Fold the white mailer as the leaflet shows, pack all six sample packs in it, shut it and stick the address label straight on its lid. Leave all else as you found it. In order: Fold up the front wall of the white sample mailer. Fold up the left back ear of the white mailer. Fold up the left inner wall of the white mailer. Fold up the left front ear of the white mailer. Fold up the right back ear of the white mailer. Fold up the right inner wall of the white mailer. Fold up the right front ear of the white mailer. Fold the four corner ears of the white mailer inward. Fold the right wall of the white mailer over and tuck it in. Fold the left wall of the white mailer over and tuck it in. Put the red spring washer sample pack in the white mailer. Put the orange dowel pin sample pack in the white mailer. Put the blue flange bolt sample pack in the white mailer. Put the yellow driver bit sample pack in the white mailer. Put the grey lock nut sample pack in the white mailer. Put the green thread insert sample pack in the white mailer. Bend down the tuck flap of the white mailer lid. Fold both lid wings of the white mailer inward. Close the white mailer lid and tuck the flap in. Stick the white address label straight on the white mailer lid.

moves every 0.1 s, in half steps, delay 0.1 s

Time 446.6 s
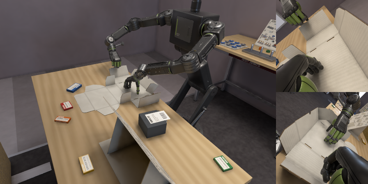C532 R460664591505599490550489414008t516514607i520531583m506543574r490540566l478539559e488596668 L491677539499600500563501422080t515504624i522408626m504409625r488405622l472405607e567601486

R523492463471498480500
R523500463472500482500
R523510459475500483500
R525522453480500485500
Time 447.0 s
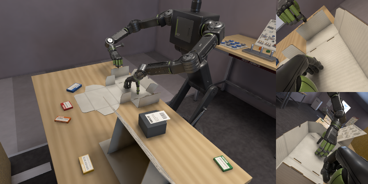C532 R465661582517594470547466419004t516519606i520531583m506543574r490540566l478539559e490602667 L491677539499600500563501422080t515503624i522407626m504409624r488405622l472405607e567601486

R528536450490500493500
R530544445503500501500
R529550447515500509500e492510462
R524554456521500512500e490502463
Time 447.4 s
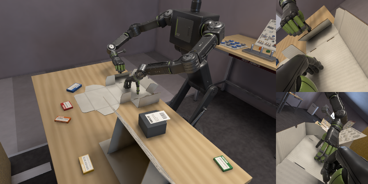C532 R471670572517594472547467418006t516516607i520531583m506543574r490540566l478539559e489607660 L491677539499600500563501422080t515503624i522407626m504409624r488405622l472405607e567601486

R514534474513500509500e494500477 Le502512504
R507512490
hold
hold
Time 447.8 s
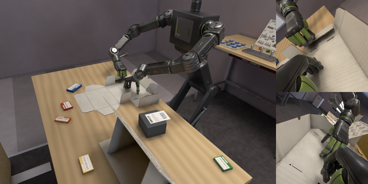C532 R473675569513596477549474417006t516516607i520531583m506543574r490540566l478539559e488607657 L491677539499600500563501422080t515503624i522407626m504409624r488405622l472405607e566600486

hold
hold
R500502500
R500504500502500499500
hold
